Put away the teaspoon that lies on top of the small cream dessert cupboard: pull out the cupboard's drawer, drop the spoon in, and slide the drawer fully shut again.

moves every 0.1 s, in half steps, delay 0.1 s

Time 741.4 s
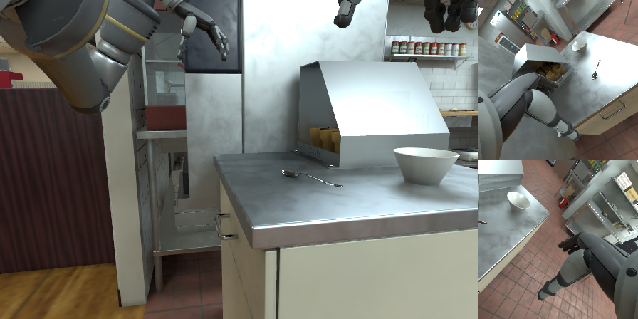C510 R536482317500600500599500516081t513490603i518589604m503589605r489590602l476588586e536458240 L482473422500600500401500484081t513510603i518411604m503411605r489410602l476412586e416494418

hold
L499510498499500498500t500497501i500503501m500504500r500504500l500503501
L498526494499500496500t500493501i500507501m500507500r500507500l500505503e476520483
L495552488497502490500t500490501i500510501m500510500r500510500l500507504e448536465
L493578482497502484500t500489500i500510500m500510500r500510500l500506503e436562441
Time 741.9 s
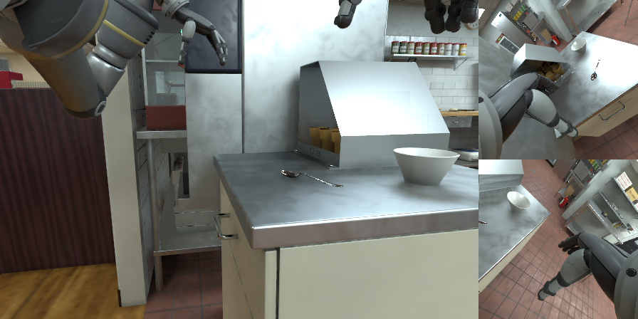C510 R536482317500600500599500516081t513490603i518589604m503589605r489590602l476588586e536457240 L482477421502600499401502484076t513505605i518417606m503416605r490416602l476416588e414497417

L491596479496502480500t500490500i500510500m500511500r500511500l500506503e445588418
L491604476496502480500t500490500i500510500m500511500r500511500l500507502
L490608475493502479500t500489500i500510500m500511500r500511500l500509502
L490608475493504479500t500489500i500511500m500511500r500510500l500510501
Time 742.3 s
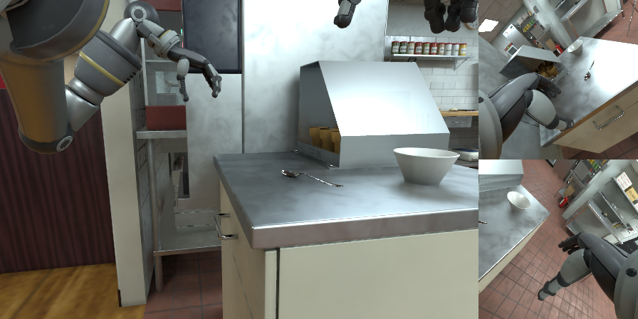C510 R536482317500600500599500516081t513490603i518589604m503589605r489590602l476588586e536458240 L480498416516599496402516486050t513492605i518430606m503430605r490430602l477426592e402513400

L490608475495504478500t500496500i500502500m500501500r500505500l500507499
L491608476495502478500t501484497i500508499m500504499r500505500l500507498
L491610476496502480500t500500499i500503500m500503500r500502500l500494499
L490610475496504480500t500499500i500503500m500504500r500502500l500496500e504538375
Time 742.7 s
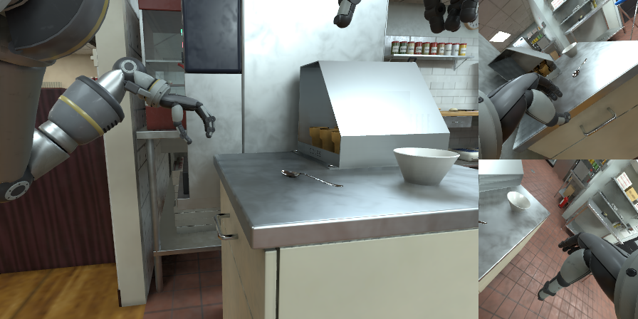C510 R536482317500600500599500516081t513490603i518589604m503589605r489590602l476588586e536458240 L479521411532594492406531487029t513479604i518439605m503437605r490438602l477437592e397530372

L490608475495504478500t500493499i500505499m500502500r500501500l500501500e513528386
L491608476493502479500t502479495i500511497m500504499l500507500e515520402
L499610480495502481500t500501500i500499500m500501500l500501500e514512426
L513608484496504480500t499510502l500502500e501502460
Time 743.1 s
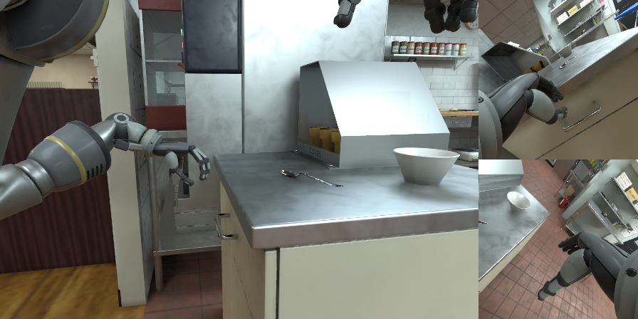C510 R536482317500600500599500516081t513490603i518589604m503589605r489590602l476588586e536458240 L477545405546588487411545487012t514468601i518447604m503441605r490439602l477436592e399537347

L526596491496504480500t499513503e492496496
L537580501496502483500e498498523
L539558507498500488500e504500533
L534542506499500496500e501498533
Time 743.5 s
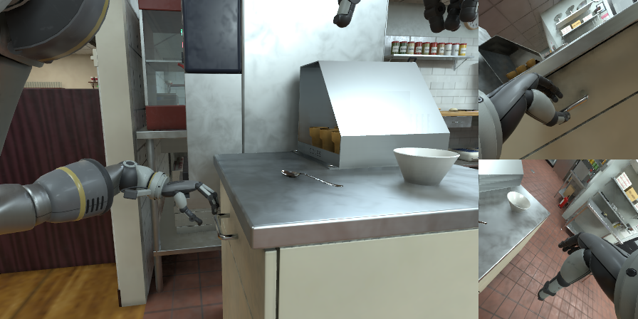C510 R536482317500600500599500516081t513490603i518589604m503589605r489590602l476588586e536458240 L484564404558580483418556487028t513481604i518440605m503440605r490439602l477437592e399537344

L525532505e495496532
L521524503500500500500e493494529
L513516503e495496519
L506506501e498498510
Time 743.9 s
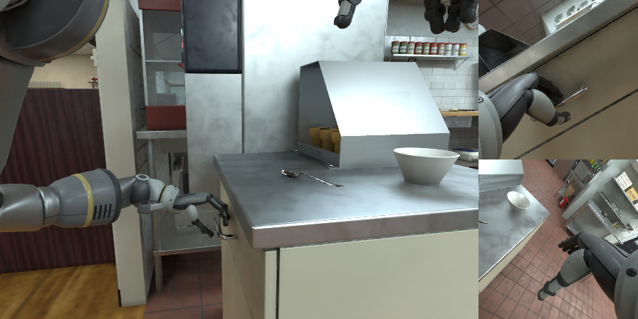C510 R536482317500600500599500516081t513490603i518589604m503589605r489590602l476588586e536458240 L490570405559579483419557487029t513482605i518440605m503440605r490439602l477437592e399536351

hold
hold
Lt500499500
L500500500t500496500i500503500m500503500r500504500l500503500
L501502502t500495500i500504500m500505500r500505500l500504500e492494509
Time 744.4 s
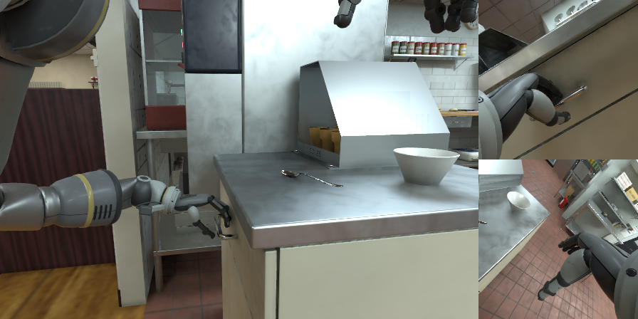C510 R536482317500600500599500516081t513490603i518589604m503589605r489590602l476588586e536458240 L490571405559579483419557487028t513481605i518440605m503440605r490439602l477437592e398536352

Lt500495500i500504500r500505500l500504500
L500502500t500495500i500504500m500505500r500505500l500505500
Lt500496500i500504500m500505500r500505500l500505500
Lt500496500i500504500m500505500r500505500l500505500
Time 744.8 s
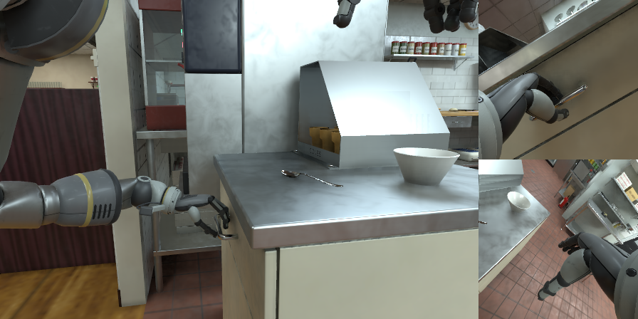C510 R536482317500600500599500516081t513490603i518589604m503589605r489590602l476588586e536457240 L490571405559579483419557487016t513475605i518446605m503447605r490446602l477443592e397535354

Lt500496500i500505500m500505500r500505500l500505500
Lt500495500i500505500m500505500r500505500l500505500
Lt500495500i500505500m500505500r500505500l500505500
L497500500t500495500i500502500m500505500r500505500l500506500
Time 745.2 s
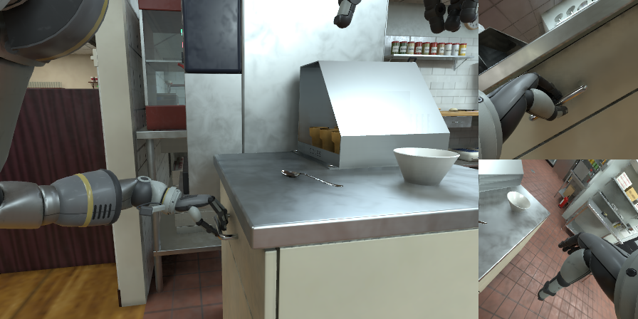C510 R536482317500600500599500516081t513490603i518589604m503589605r489590602l476588586e536458240 L490571405559579483419557487006t513470605i518451606m504453605r490452602l477450592e397535354

L489500499t500495500i500500499m500505500r500505500l500506500e487494500
L475500495t500498499i500503499m500500499r500504500l500502499e474486500
L455500493t501487494i499511497m500503498r500503500l501504499e457472502
L438500491t503475486i499517493m500505496l501504499e443460503
